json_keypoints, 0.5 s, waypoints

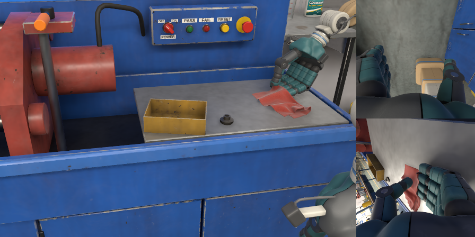R 397 -510 39, 67 12 -73, -70 -20 -68, 15, tips 0 -22 180, 43 19 183, 14 19 183, -14 19 183, -43 19 183. L 660 241 47, 0 0 -100, 0 -100 0, 156, tips 0 97 180, 43 -93 183, 14 -93 183, -14 -93 183, -43 -93 183. Camera 968 536 495, -18 -87 -46, -98 20 1
{"right": {"points": [316.4, -524.8, 126.8, 409.4, -506.5, 51.1, 384.8, -513.6, 27.3], "thumb": [0.0, -21.8, 179.9], "index": [42.7, 19.0, 183.3], "middle": [14.2, 19.0, 183.3], "ring": [-14.2, 19.0, 183.3], "little": [-42.7, 19.0, 183.3]}, "left": {"points": [660.4, 241.1, 167.2, 660.2, 153.2, 46.9, 660.3, 329.6, 47.5], "thumb": [0.0, 96.6, 180.2], "index": [42.7, -93.4, 183.4], "middle": [14.2, -93.4, 183.4], "ring": [-14.2, -93.4, 183.4], "little": [-42.7, -93.4, 183.4]}}

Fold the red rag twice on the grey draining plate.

{"right": {"points": [305.3, -528.1, 133.3, 400.3, -509.2, 59.4, 370.6, -517.8, 31.0], "thumb": [0.0, -26.0, 180.1], "index": [42.7, 21.8, 183.5], "middle": [14.2, 22.5, 183.2], "ring": [-14.2, 22.5, 183.2], "little": [-42.7, 21.7, 183.5]}, "left": {"points": [660.6, 241.2, 167.1, 660.3, 153.4, 46.8, 660.4, 329.8, 47.4]}}
